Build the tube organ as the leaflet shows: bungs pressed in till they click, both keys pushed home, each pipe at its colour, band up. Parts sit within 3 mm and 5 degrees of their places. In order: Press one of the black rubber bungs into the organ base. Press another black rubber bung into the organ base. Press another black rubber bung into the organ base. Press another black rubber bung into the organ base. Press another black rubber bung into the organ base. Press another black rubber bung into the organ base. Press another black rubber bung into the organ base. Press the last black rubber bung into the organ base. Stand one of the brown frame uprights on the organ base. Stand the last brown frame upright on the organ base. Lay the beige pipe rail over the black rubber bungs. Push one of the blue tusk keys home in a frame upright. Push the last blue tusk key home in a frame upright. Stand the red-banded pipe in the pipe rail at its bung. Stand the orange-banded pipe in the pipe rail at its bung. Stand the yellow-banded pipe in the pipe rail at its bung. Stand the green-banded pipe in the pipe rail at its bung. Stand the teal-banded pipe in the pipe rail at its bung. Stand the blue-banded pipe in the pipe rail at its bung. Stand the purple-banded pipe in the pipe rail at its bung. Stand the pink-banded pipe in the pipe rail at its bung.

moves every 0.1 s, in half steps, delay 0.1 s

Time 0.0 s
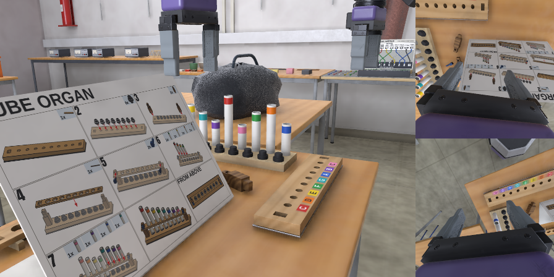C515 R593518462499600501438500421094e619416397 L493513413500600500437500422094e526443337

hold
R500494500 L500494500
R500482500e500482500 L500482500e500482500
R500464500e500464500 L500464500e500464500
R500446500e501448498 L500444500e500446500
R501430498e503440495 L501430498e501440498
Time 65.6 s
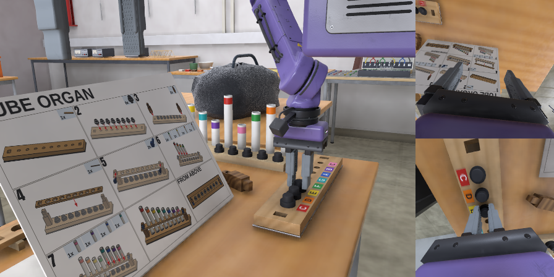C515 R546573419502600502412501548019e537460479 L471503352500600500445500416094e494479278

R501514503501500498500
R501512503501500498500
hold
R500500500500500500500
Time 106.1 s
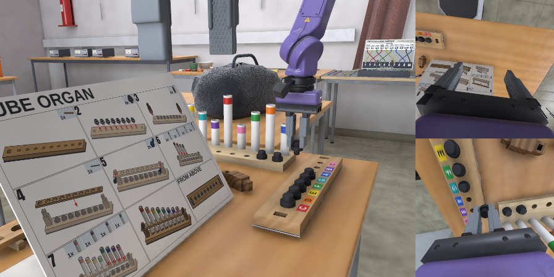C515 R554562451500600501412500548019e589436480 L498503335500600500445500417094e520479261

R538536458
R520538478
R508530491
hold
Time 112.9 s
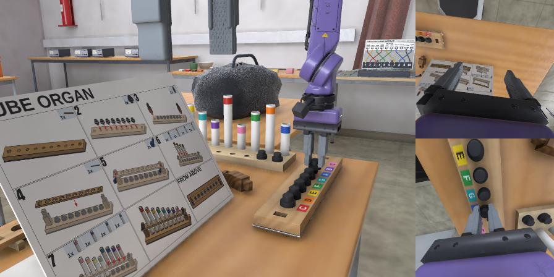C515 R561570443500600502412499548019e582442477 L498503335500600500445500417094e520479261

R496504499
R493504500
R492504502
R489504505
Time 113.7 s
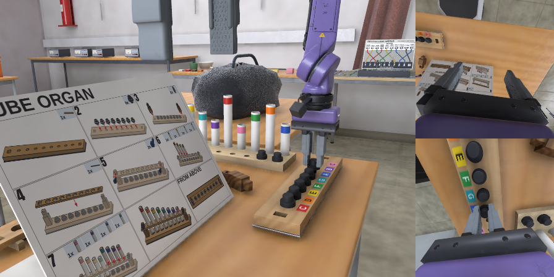C515 R560570443501600500412501548019e582442477 L498503335500600500445500417094e520479261

R498506513
R502504511
R504504512
R506506509
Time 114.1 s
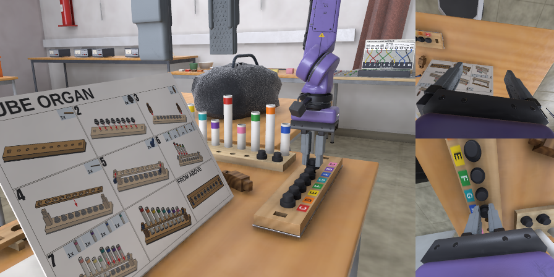C515 R560570444500600500412500548019e583442478 L498503335500600500445500417094e520479260

R502504504
R497504501502500501500
R497506501
hold
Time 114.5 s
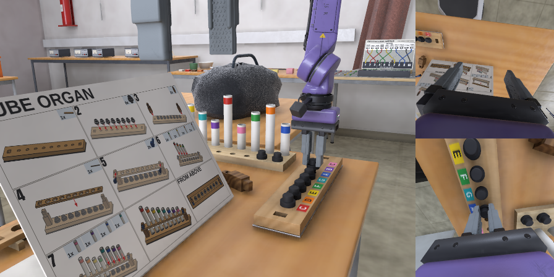C515 R560570444500600501412500548019e583442478 L498503335500600500445500417094e520479261

R497508501
R498508503
R499506502
R499506502500500500500
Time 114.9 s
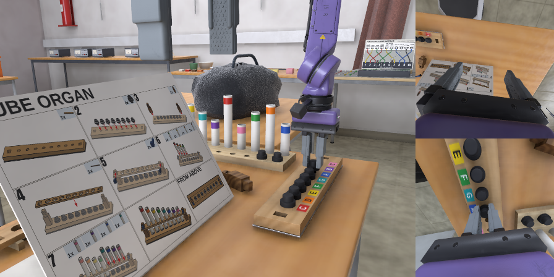C515 R560571444500600500412500548019e583442478 L498503335500600500445500417094e520479261

R499508502
R499510502499500497500
R500512500
R500512500
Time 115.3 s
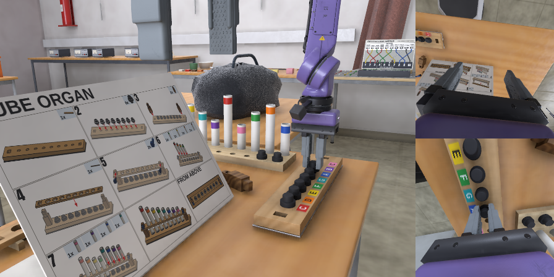C515 R560572444501600500412501548019e582443478 L498503335500600500445500417094e520479261

R500512500498500499500
hold
R502512501
hold
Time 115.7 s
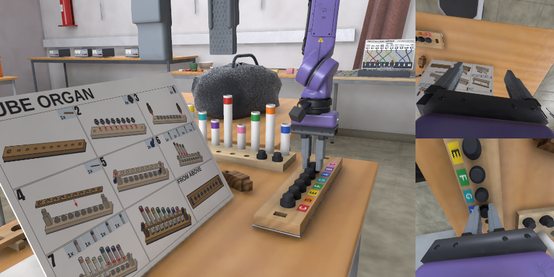C515 R560573444502600500412501548019e582444478 L498503335500600500445500417094e520479261

R502512501501500498500
hold
R502512501
R502514501
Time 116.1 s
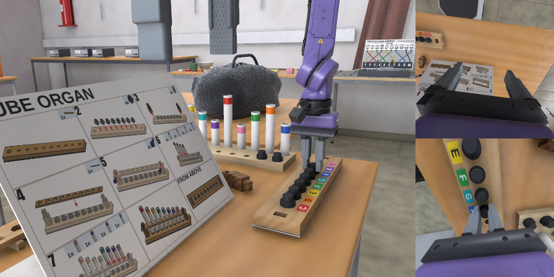C515 R560573444502600501412501548019e581444477 L498503335500600500445500417094e520479261

hold
R502516501
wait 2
R502516501501500498500
R499502502500500500500
hold
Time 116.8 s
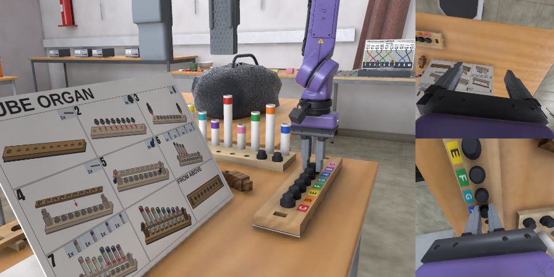C515 R560573444502600501412501548019e581444477 L498503335500600501445500417094e520479261

hold
hold
hold
hold
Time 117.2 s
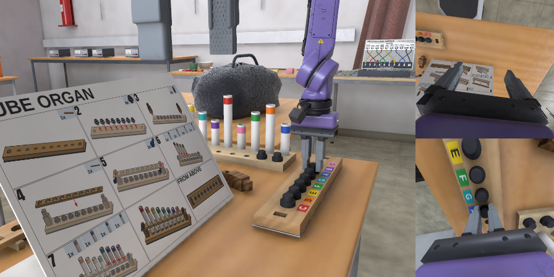C515 R560573444502600501412501548019e581444477 L498503335500600500445500417094e520479261

R499500502
R501498503
hold
R500500500
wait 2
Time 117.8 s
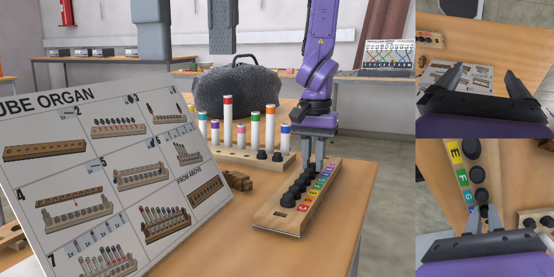C515 R560573444502600501412501548019e581444477 L498503335500600500445500417094e520479261

R499500502
hold
hold
R499500502500500500515
hold
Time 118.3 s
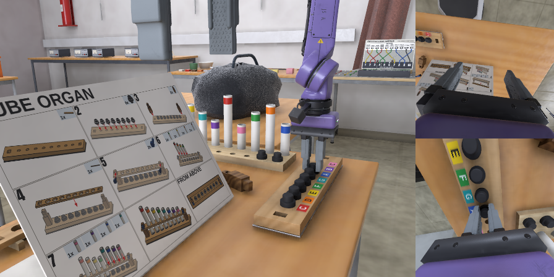C515 R560573444502600501412501548019e581444477 L498503335500600500445500417094e520479261

hold
R500494500
R500482500
R498464503499500502500
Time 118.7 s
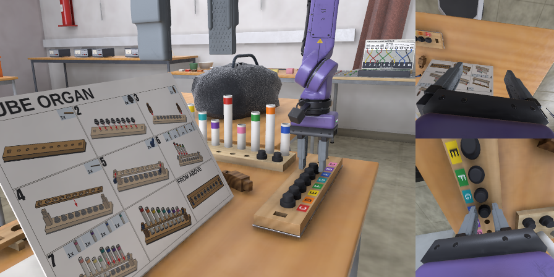C515 R560573444502600501412501548034e581444477 L498503335500600500445500417094e520479261

R493448507
R480450525
R461462546
R443478568
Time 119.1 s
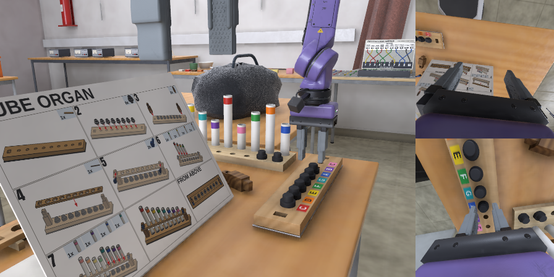C515 R559567445501600501412501548034e584438478 L498503335500600500445500417094e520479261

R434488578
R430494583
R431496586
R431498586
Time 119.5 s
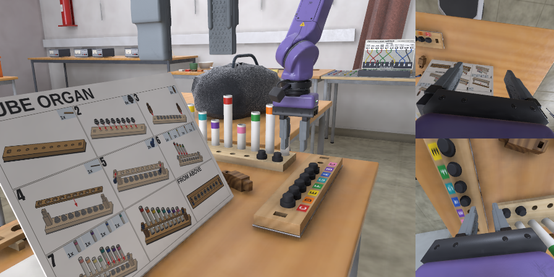C515 R550564456501600500412501548034e588438480 L498503335500600500445500417094e520479261

R431500586
R438508579
R447516570
R464526553
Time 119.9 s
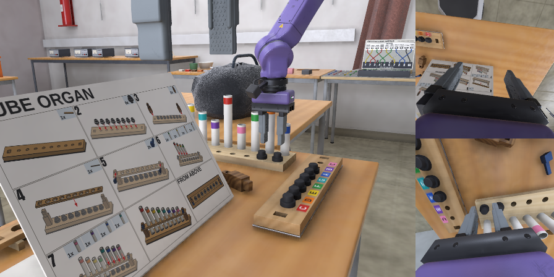C515 R539564468501600500412501548034e589443483 L498503335500600500445500417094e520479261

R480532532
R493530517
hold
hold
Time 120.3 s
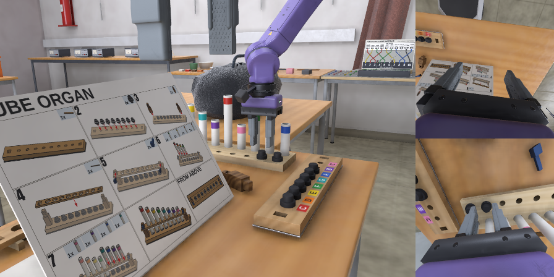C515 R535568475502600500412501548034e588449484 L498503335500600500445500417094e520479261

hold
hold
hold
R500504500
R499508502502500501500
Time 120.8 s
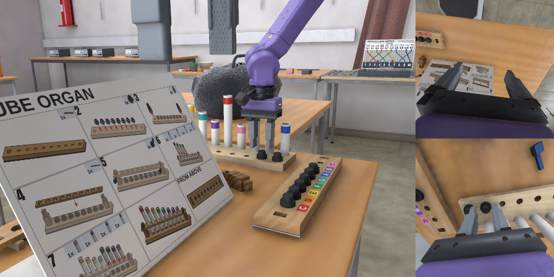C515 R535569475501600500412501548034e588450484 L498503335500600500445500417094e520479261

R499516502
R499522502
R499524502
R499520502
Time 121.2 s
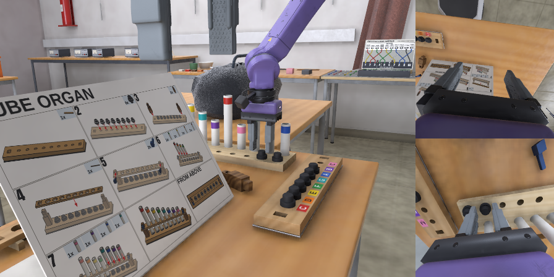C515 R534572476501600501412500548034e587451484 L498503335500600500445500417094e520479261

R499514502
hold
hold
hold
